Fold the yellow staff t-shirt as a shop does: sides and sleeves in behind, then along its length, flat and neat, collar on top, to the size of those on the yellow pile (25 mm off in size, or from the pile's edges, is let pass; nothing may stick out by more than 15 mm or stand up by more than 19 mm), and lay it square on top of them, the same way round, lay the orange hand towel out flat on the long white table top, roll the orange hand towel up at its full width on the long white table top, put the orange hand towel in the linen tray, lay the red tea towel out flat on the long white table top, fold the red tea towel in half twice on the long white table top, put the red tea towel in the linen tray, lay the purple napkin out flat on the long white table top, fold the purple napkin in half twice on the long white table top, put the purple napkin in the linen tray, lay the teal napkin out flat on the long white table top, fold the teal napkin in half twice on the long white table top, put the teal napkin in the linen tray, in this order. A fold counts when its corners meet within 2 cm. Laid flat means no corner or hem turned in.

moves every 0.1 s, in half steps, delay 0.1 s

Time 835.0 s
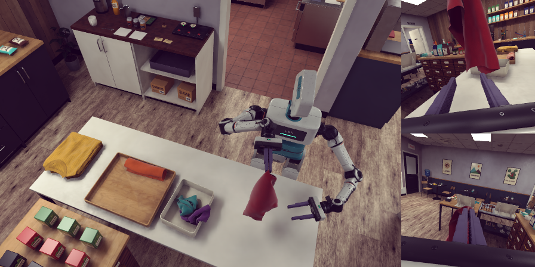C550 R580777418488508401401500512004e541816522 L625879413401505488488501599058e739886477

L488508498500498504503
L500500500
hold
hold
L500500500500500498503
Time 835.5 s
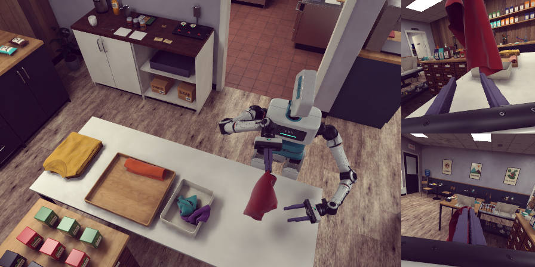C550 R580777418488508401401500512004e541816522 L624880413401503487487500599061e737888478

L500498500500500500496
hold
hold
hold
hold
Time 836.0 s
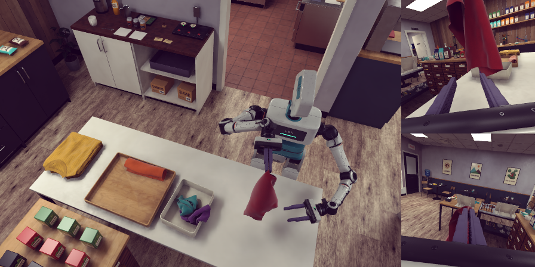C550 R581777418488508401401500512004e541816522 L624880413401503487487500599057e737888478

hold
hold
hold
hold
hold
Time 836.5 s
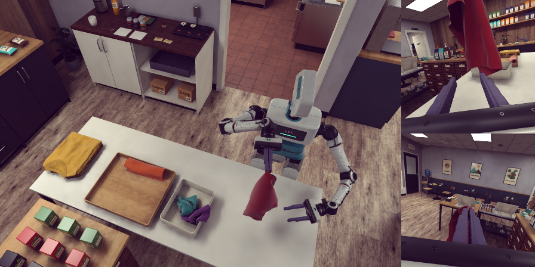C550 R580777418488508401401500512004e541816522 L624880413401503487487500599057e737888478

L464504495500504500496
L428508487500508502492
L412510485500512502500e415500463
L416508485500510502488e413492465
L418506485500510502500e410488472
